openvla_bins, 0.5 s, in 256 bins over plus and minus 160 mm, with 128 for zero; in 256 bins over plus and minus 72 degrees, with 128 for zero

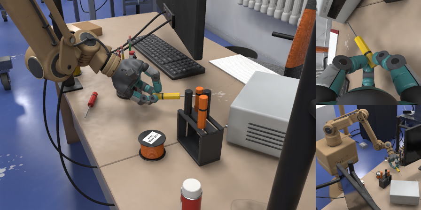R -10 -37 834, 83 49 28, -56 70 44, 12, tips 0 -13 115, 17 10 119, -15 9 121. Camera 468, -1 -86 -52

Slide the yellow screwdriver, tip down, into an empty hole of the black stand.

134 110 107 133 125 135 0 128 128 128 128 128 128 128 128 128
